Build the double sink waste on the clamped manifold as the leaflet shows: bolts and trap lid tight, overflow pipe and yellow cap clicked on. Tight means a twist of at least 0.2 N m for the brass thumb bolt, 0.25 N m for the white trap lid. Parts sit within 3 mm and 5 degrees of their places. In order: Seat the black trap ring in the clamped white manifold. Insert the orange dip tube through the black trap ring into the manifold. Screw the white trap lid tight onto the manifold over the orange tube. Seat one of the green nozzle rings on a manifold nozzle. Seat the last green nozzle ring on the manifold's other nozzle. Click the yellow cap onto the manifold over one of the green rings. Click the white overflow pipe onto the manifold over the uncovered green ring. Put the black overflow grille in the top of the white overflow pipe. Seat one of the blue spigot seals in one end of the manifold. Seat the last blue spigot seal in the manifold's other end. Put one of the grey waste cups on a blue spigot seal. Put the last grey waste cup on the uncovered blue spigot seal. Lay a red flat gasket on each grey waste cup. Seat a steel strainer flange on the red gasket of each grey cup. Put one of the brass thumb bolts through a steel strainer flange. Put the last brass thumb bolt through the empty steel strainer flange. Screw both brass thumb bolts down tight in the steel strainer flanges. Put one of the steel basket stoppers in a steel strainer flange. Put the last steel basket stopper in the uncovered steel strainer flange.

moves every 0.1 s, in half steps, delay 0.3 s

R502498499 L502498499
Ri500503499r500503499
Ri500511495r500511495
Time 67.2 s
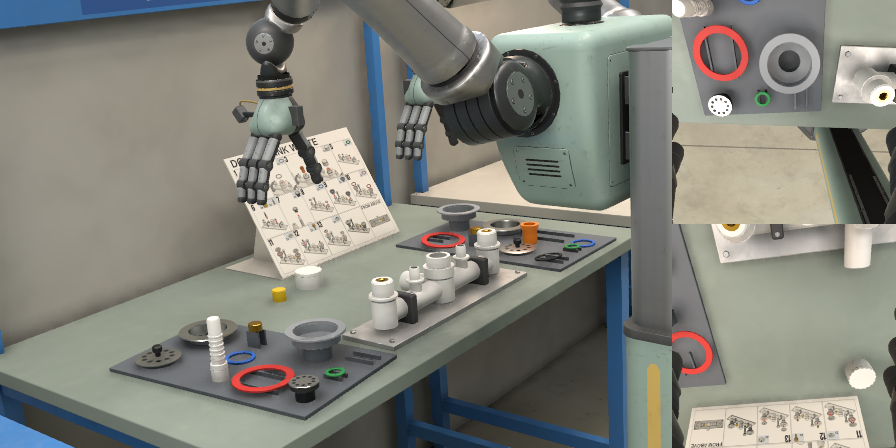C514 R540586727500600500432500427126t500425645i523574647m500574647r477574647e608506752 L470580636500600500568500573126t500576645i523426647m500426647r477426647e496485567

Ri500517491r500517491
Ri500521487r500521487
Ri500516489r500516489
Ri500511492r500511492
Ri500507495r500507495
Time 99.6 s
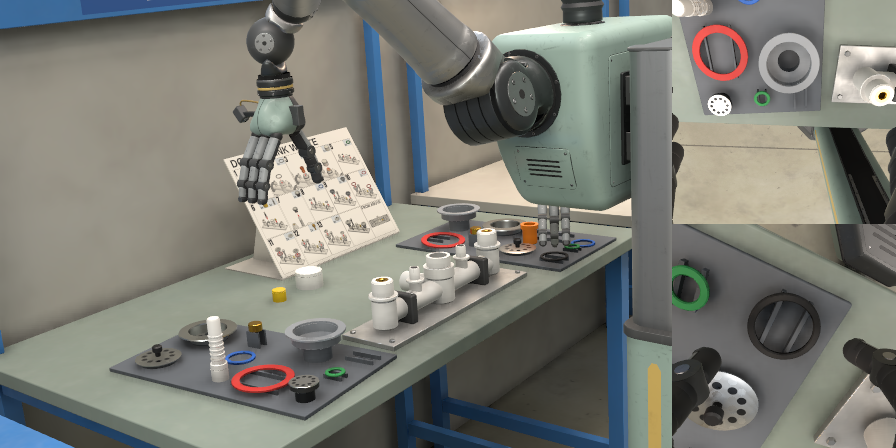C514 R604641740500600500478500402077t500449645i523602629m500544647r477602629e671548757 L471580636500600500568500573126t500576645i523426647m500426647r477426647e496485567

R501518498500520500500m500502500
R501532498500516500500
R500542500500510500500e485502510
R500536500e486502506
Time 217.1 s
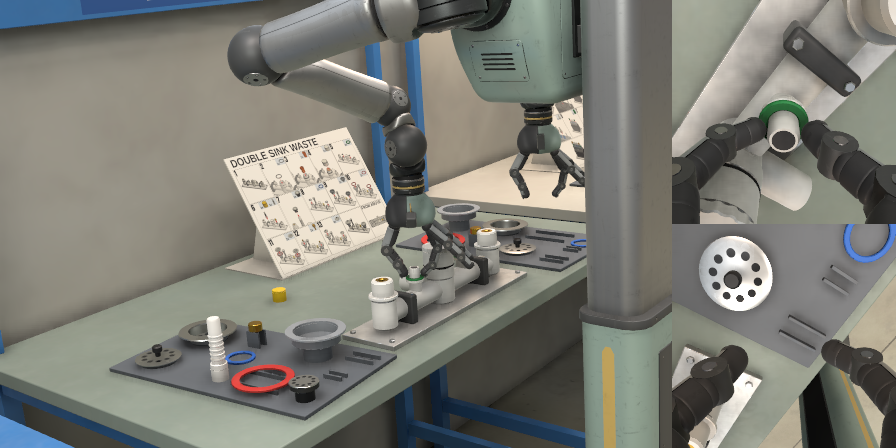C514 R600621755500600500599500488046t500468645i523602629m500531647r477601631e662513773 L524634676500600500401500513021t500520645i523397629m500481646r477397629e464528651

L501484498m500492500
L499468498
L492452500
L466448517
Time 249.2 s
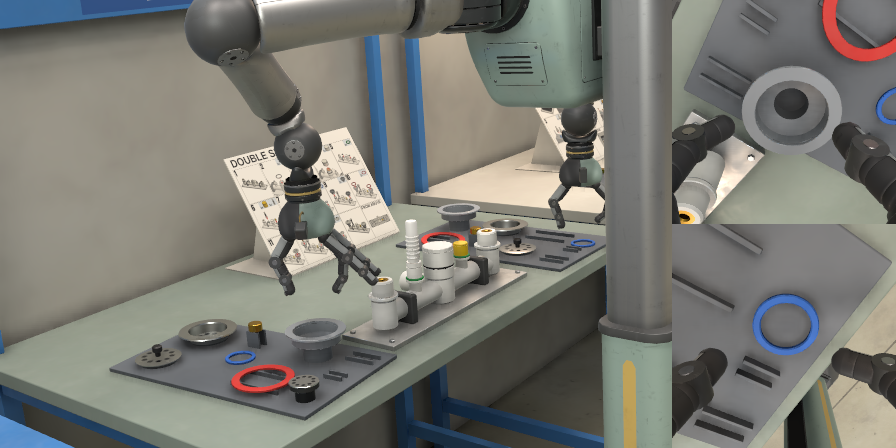C514 R625645767500600500599500488060t500458641i523602629m500535635r477600632e671515755 L477623620501600500401501514061t500540645i523398629m500461647r477397629e466513555

Rt500497503m500499500r500503497 L492540416e541504447
Rt500500499m500501500 L498538437500502500500
L501530463
Rm500501500 L503514482
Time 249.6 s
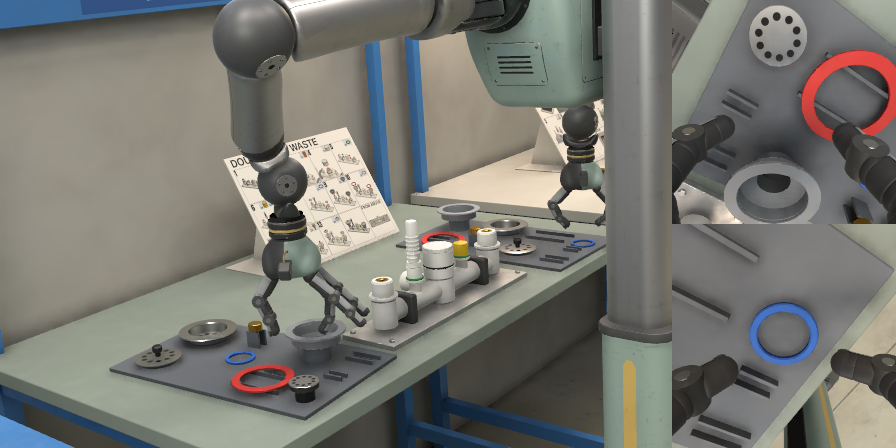C514 R625646767500600500599500488053t500463635i523602629m500534634r477599632e671515755 L472633599501600500401501514061t500540645i523398629m500461647r477397629e476515540

hold
hold
hold
hold
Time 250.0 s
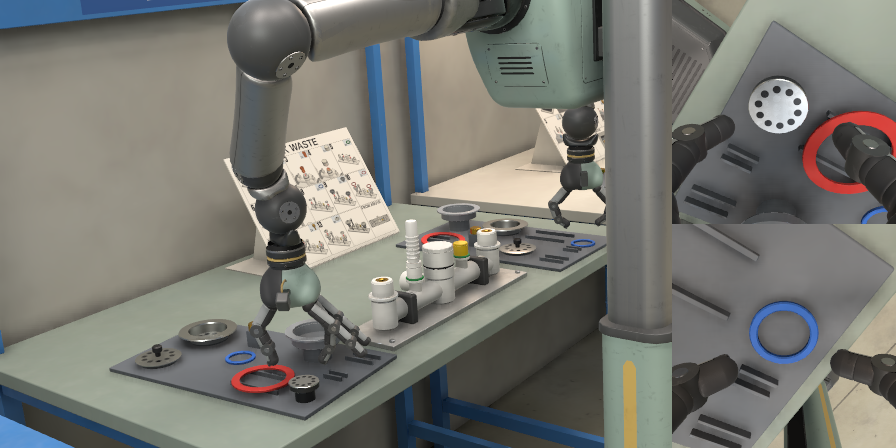C514 R625646767500600500599500488053t500464633i523602629m500535634r477599632e671515755 L471638592501600500401501514061t500540645i523398629m500461647r477397629e478515538

hold
L504500501
hold
hold
hold
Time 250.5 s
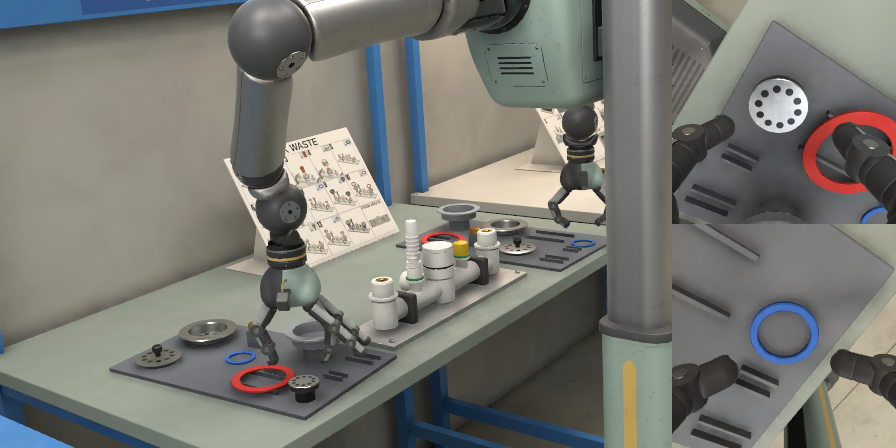C514 R625646767500600500599500488053t500464633i523602629m500535634r477599632e671515755 L472638593501600500401501514061t500540645i523398629m500461647r477397629e478515538

L506512500
L511524499501500502500
L507532498
L502536501e488518519
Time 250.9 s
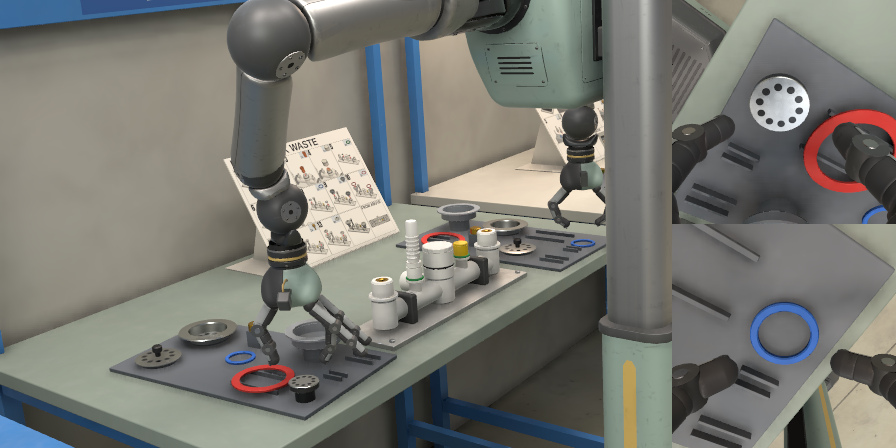C514 R625646767500600500599500488053t500464633i523602629m500535634r477599632e671515755 L472639593500600500401501514061t500540645i523398629m500461647r477397629e477515539

L500530500
L501520496
L501510498500500500500
hold
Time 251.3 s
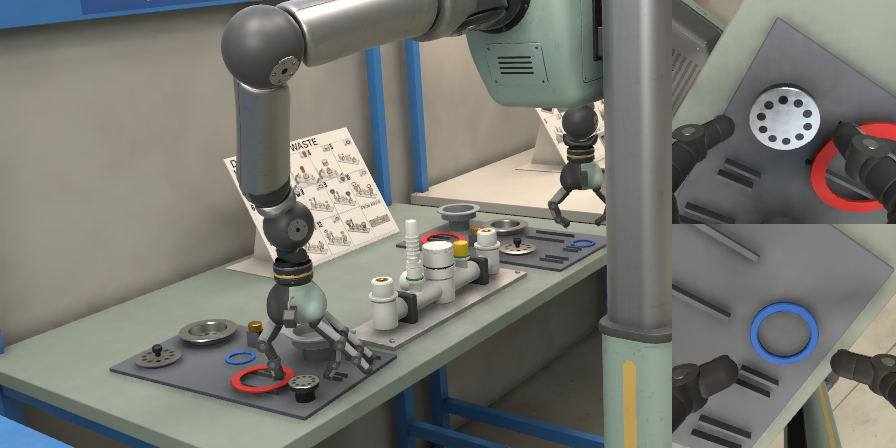C514 R625646767500600500599500488053t500464633i523602629m500535634r477599632e671515755 L473647593500600500401500514061t500540645i523398629m500461647r477397629e474518542

hold
hold
L501500498t500498500m500502500
L501502496t500495500m500505500
Lm500509500
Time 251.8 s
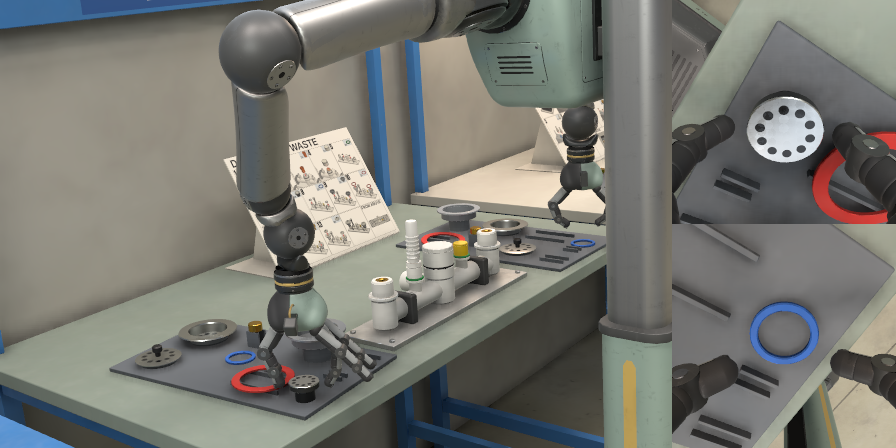C514 R625646767500600500599500488053t500464633i523602629m500535634r477599632e671515755 L473648593500600500401500514061t500540645i523398629m500461647r477397629e474519543

Lt500495500m500505500
Lt500495500m500505500
Lt500495500m500504500
Lt500498500m500501500
L502498499t500496500i500501501m500506499r500501501
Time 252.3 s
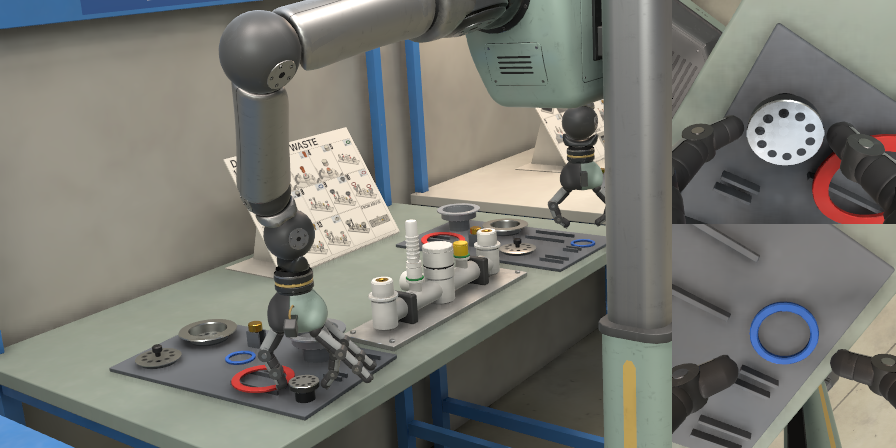C514 R625646767500600500599500488053t500464633i523602629m500535634r477599632e671515755 L473648593500600500401500514049t500535645i523398629m500468647r477397629e474519543

L502494499t500493498i500506505m500511497r500504503
L501490498t500491498m500514496r500507506
L501486498i500506505m500513497r500506505
L502482499t500491498i500506505m500513497r500506505
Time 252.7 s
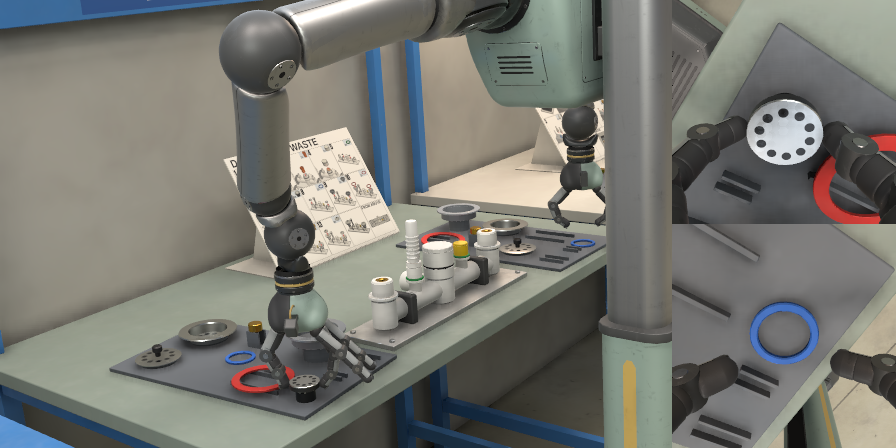C514 R625646767500600500599500488053t500464633i523602629m500535634r477599632e671515755 L473648593500600500401500514044t500532645i523399631m500471647r477399631e474519543

L502476501i500507505r500506505
L502476501i500507505r500506505
L501484498t500492498i500507504m500512497
Li500507504
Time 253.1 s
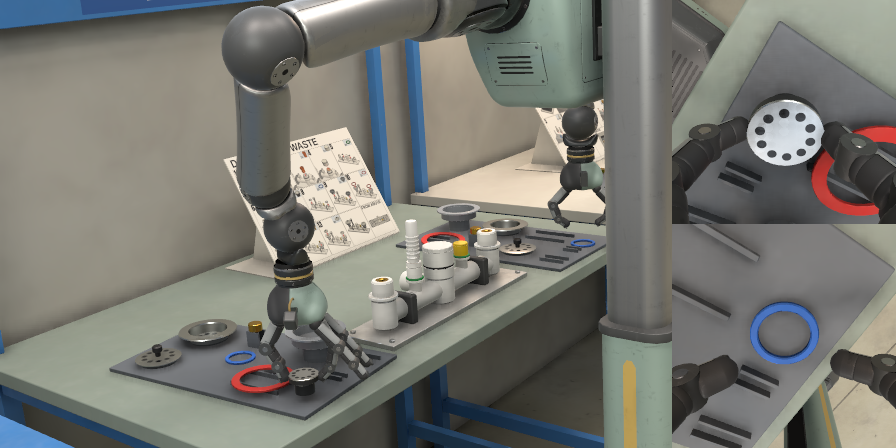C514 R625646767500600500599500488053t500464633i523602629m500535634r477599632e671515755 L473644593500600500401500515042t500532645i523407637m500472646r477406637e476517541

Li500506503
Li500506503
R501502498 L502496501i500505503r500499499
R501514496 L500480506i500505502
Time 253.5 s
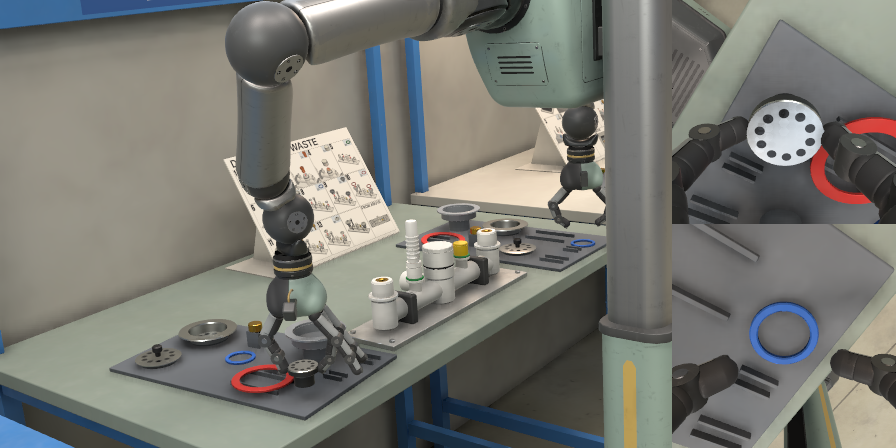C514 R625646767500600500599500488053t500464633i523602629m500535634r477599632e671515755 L473642593500600500401500514042t500532645i523416642m500472646r477412641e476517540

R501528496 L498462514
R501536496500502500500 L500450535
R501538498 L503442559
R502530499e483518508 L504440576
